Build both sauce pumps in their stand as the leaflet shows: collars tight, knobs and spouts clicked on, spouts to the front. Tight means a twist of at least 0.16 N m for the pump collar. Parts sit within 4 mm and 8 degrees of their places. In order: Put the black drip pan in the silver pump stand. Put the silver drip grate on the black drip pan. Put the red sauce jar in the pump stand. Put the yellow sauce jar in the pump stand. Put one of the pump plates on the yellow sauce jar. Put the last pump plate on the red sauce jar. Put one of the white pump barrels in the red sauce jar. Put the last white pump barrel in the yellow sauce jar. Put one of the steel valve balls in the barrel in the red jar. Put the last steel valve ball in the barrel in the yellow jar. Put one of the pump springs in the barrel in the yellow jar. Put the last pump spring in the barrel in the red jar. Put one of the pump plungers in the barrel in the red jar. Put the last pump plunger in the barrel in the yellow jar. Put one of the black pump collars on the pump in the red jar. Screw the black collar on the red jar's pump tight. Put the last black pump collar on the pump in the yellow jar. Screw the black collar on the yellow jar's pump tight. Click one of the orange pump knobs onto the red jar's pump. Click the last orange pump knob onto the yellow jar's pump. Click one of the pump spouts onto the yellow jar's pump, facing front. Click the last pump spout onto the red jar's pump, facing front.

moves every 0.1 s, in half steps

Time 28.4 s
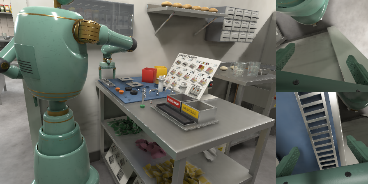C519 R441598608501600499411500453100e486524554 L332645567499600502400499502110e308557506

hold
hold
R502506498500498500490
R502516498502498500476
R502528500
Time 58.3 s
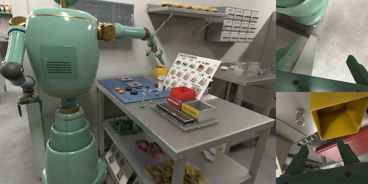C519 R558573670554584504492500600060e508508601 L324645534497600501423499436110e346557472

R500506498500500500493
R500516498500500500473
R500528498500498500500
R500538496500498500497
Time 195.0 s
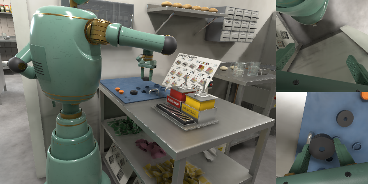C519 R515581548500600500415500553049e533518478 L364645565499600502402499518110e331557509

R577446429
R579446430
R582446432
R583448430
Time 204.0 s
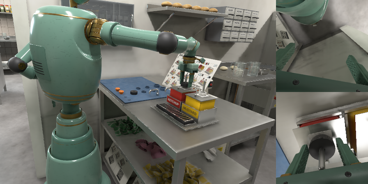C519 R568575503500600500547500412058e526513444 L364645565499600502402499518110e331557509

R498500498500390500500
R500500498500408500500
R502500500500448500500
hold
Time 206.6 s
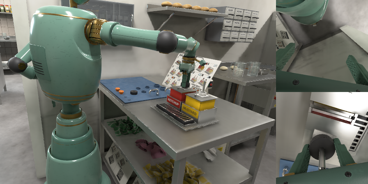C519 R568575502501600500437500422049e526512443 L364645565499600502402499518110e331557509

R498502502502610500500
R500502502502610500500
R500502502502610500500
R500502502500610500500
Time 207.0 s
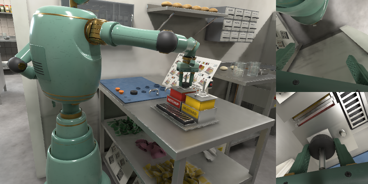C519 R568575502501600500402501481049e526512443 L364645565499600502402499518110e331557509

R500502502502610500500
R500502502502610500500
R502502502500610500500e500494500
R502502502500610500500
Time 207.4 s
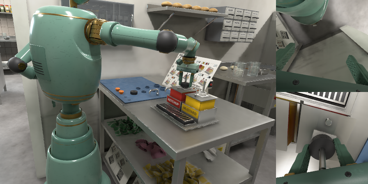C519 R568575501500600500418500558049e526512443 L364645565499600502402499518110e331557509

R502502500500610498500
R500502500500610500500
R502502500500610500500
R502502500500610500500
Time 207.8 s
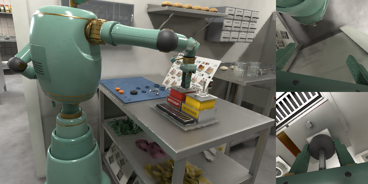C519 R568575502500600500484500599049e526511443 L364645565499600502402499518110e331557509

R502502500500610500500
R500502500500612500500
R500502500500610500500
R500502500500610500500
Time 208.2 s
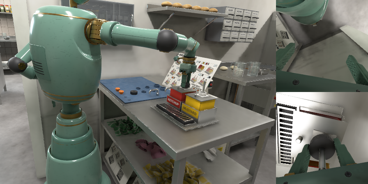C519 R567575502500600500568500573049e526511444 L364645565499600502402499518110e331557509

R500502500500602500500e502492502
R500502500500566500500
R500502498500526500500
hold
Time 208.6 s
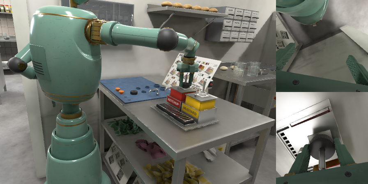C519 R568575502500600500595500532049e526510444 L364645565499600502402499518110e331557509

hold
R500500500500500500500
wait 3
R500500500500500500514
R500500500500500500509
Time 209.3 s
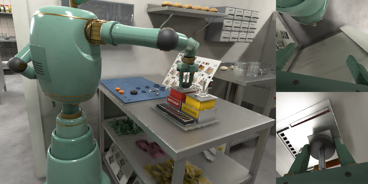C519 R568575502500600500595500532063e526510444 L364645565499600502402499518110e331557509

hold
hold
R500498500500496500500
R498500500500462500500
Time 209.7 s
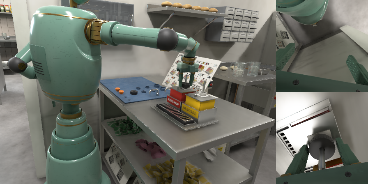C519 R568575502500600500594500535058e526510444 L364645565499600502402499518110e331557509

R498500498500420500500
R498500498500396500500
R500500498500392500500
R500500500500390500500
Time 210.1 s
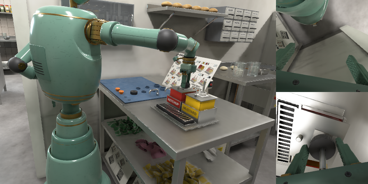C519 R567575502500600500554500584058e526511443 L364645565499600502402499518110e331557509

R500500500500390500500
R500500500500390500500
R500500500500390498500
R500500500500390498500
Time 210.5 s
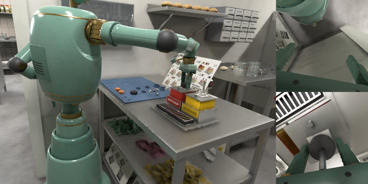C519 R568576502500600500468500595058e526511443 L364645565499600502402499518110e331557509

R498500500498390500500
R500498500498390500500
R500498500500390500500
R500500500500390500500e500496500
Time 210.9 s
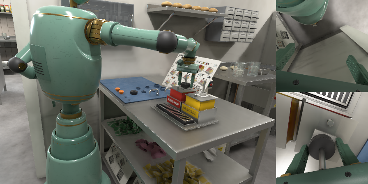C519 R568576502500600500410500543058e526512443 L364645565499600502402499518110e331557509

R498500500500390500500
R500498500500390500500
R500500500500390500500
R500500500500390498500
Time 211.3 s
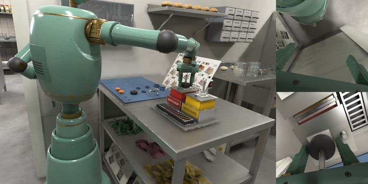C519 R568576502500600500406500465058e526512444 L364645565499600502402499518110e331557509

R498500500500390498500
R498498500500390500500
R500498500500390500500
R500500500500390500500
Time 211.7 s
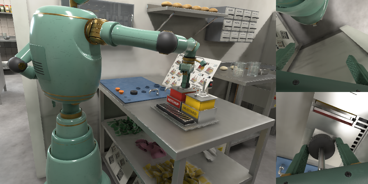C519 R568575502500600501460501408058e526513443 L364645565499600502402499518110e331557509

R500500500500390498500
R500498500500390498500
R498498500500390500500e502496502
R498498500500390500500
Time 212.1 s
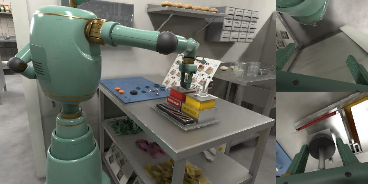C519 R568575503500600501538501408058e526513444 L364645565499600502402499518110e331557509

R500498500500390500500
R500500500500390500500
R500500500500394500500
R500498500500426498500
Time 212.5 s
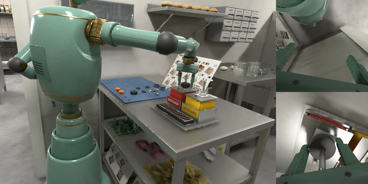C519 R567575502500600501591500460058e526514444 L364645565499600502402499518110e331557509

R500498500500468500500
R500500500500494500500
R500500500500500500486
hold
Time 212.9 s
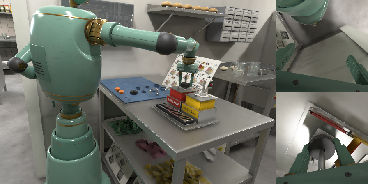C519 R568575502500600500594500466049e526514444 L364645565499600502402499518110e331557509

hold
hold
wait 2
R500498500500546500500
R500500500500590500500
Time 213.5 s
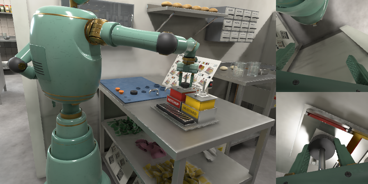C519 R568575502500600500585500447049e526514444 L364645565499600502402499518110e331557509

R500500500500608500500
R500500500500610500500
R498500500500610500500
R498500500500610498500
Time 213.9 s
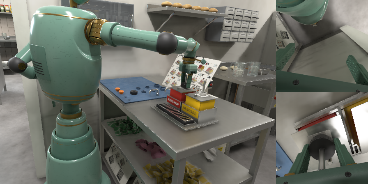C519 R568576502500600500521500402049e526513444 L364645565499600502402499518110e331557509

R498500500500610500500
R498500500500610500500e502492502
R498500500500610500500
R498500500500610500500
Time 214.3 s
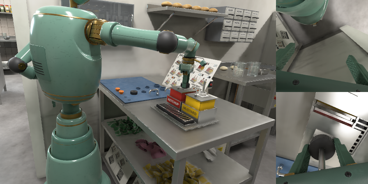C519 R568576502501600500453500412049e526512444 L364645565499600502402499518110e331557509

R500500500500610500500
R500500502500610500500
R500500502500610500500
R500500502500610500500
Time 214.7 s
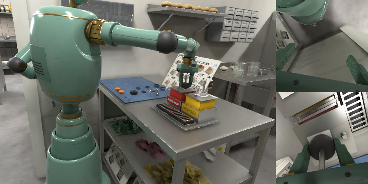C519 R568576502501600499402500482049e526512444 L364645565499600502402499518110e331557509

R500500502500610500500
R500500500500610500500
R500500500500610500500
R500500500500610498500
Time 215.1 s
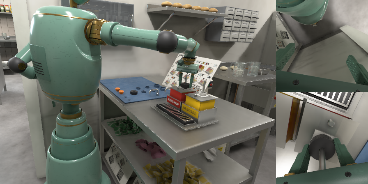C519 R568576502500600499418501558049e526512444 L364645565499600502402499518110e331557509

R500500500500610498500
R500502500502610500500
R500502500502610500500e500490498
R500502500500610500500
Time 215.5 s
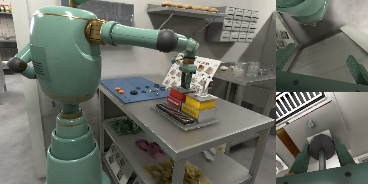C519 R568576502500600500484500599049e526511444 L364645565499600502402499518110e331557509

R500502498500610500500
R500500498500610500500
R500500498500610500500
R500500498500610500500
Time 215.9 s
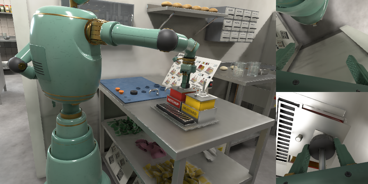C519 R567576502499600500560500580049e526511444 L364645565499600502402499518110e331557509

R500500498500612500500
R500500498500604500500
R500500500500566500500
hold
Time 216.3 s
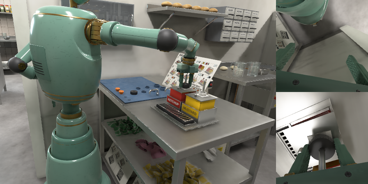C519 R567576502499600500594500534049e526511444 L364645565499600502402499518110e331557509

R500500500500504500500
hold
R498500500500500500514
R498500498500500500509
hold
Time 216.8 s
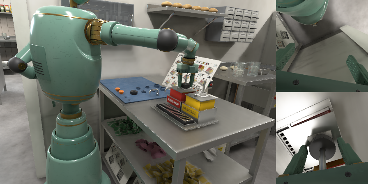C519 R567576502499600500595500532061e526511443 L364645565499600502402499518110e331557509

R500498500
R500498502500492500500
R500498502500456500500
R500500500500414500500
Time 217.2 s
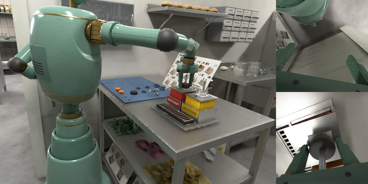C519 R567576502499600500593500537058e526511444 L364645565499600502402499518110e331557509

R500500500500392500500
R500500500500390500500
R500500500500390500500
R500500500500388500500
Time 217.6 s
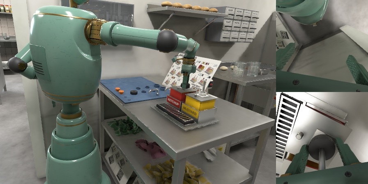C519 R567576502499600500542500591058e526511443 L364645565499600502402499518110e331557509

R500500500500388500500e500496500
R500498500500388500500
R500498500500390500500
R500500500500390500500
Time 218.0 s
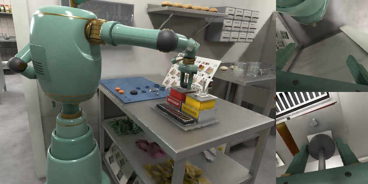C519 R568576502500600500453500589058e526511444 L364645565499600502402499518110e331557509

R500500500500390498500
R500500500500388498500
R498500500500388500500
R498498500500390500500
